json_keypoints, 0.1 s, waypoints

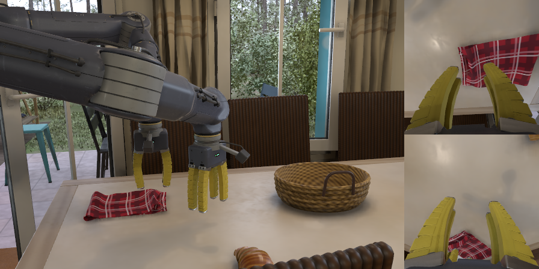R 625 -17 835, 0 -1 -100, -67 -74 1, 69. L 489 135 840, 0 0 -100, -100 -4 0, 51. Camera 503 -939 1225, 11 97 -22, 99 -12 -2
{"right": {"points": [625.1, -15.9, 954.9, 654.6, 16.2, 834.7, 595.0, -49.4, 835.2]}, "left": {"points": [488.3, 134.9, 959.6, 453.3, 133.3, 839.4, 524.2, 136.2, 839.7]}}

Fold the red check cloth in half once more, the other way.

{"right": {"points": [625.2, -15.8, 954.9, 654.6, 15.9, 834.6, 595.4, -49.0, 835.1]}, "left": {"points": [493.7, 134.3, 948.4, 478.5, 133.8, 828.3, 510.7, 135.1, 828.5]}}
